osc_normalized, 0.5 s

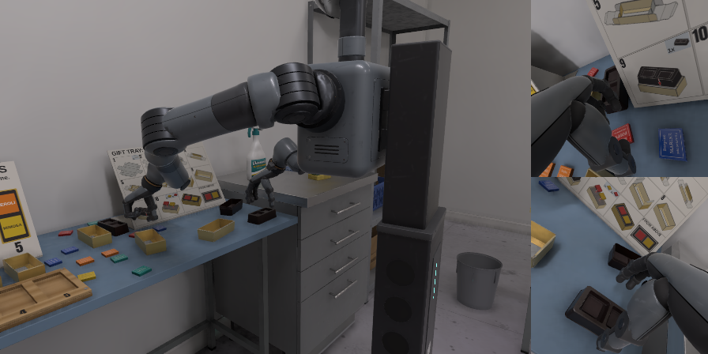R 444 -181 870, 0 0 -100, 100 -7 0, 81, tips 16 -2 124, 28 95 125, 6 96 124, -17 96 121. L 708 143 844, 0 0 -100, -92 -38 0, 27, tips 17 -16 108, 27 -76 109, 6 -44 75, -13 -40 67. Base. Camera -266 852 1229, 54 -81 -21, -83 -55 -2

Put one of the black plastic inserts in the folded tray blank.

[-0.005, -0.003, -0.095, 0.005, 0.005, 0.000, -0.60, -0.001, 0.027, 0.003, 0.000, -0.020, 0.004, 0.000, -0.010, 0.003, 0.001, -0.029, 0.000, -0.008, 0.108, -0.007, -0.001, 0.001, -0.020, 0.43, 0.000, 0.000, 0.000, 0.000, 0.000, 0.000, 0.000, 0.000, 0.000, 0.000, 0.000, 0.000, 0.000, 0.000, 0.000]
